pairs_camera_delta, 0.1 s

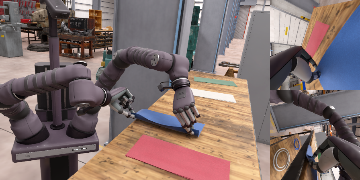R -11 93 831, 67 63 39, 13 -62 78, 0, tips 14 31 141, 15 47 142, 7 37 66, -9 36 59, -23 35 53. L 197 142 735, 43 90 11, 41 -30 86, 0, tips 14 -31 140, 15 -47 142, 7 -38 67, -9 -36 59, -23 -35 53. Camera 1575, 7 -95 -32

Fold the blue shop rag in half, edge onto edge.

R: position x=-2 y=+3 z=-3 rotation rx=-3.8 ry=+2.4 rz=+2.9 grip=+28 thumb thumb_x=+1 thumb_y=-26 thumb_z=-1 index index_x=-1 index_y=+25 index_z=-1 middle middle_x=-1 middle_y=-2 middle_z=+12 ring ring_x=+0 ring_y=-2 ring_z=+7 little little_x=+1 little_y=-2 little_z=+6 | L: position x=-2 y=+3 z=-4 rotation rx=-2.0 ry=+0.8 rz=+1.3 grip=+31 thumb thumb_x=+1 thumb_y=+26 thumb_z=-1 index index_x=-1 index_y=-30 index_z=-1 middle middle_x=+0 middle_y=+2 middle_z=+7 ring ring_x=+0 ring_y=+1 ring_z=+9 little little_x=+1 little_y=+3 little_z=+9
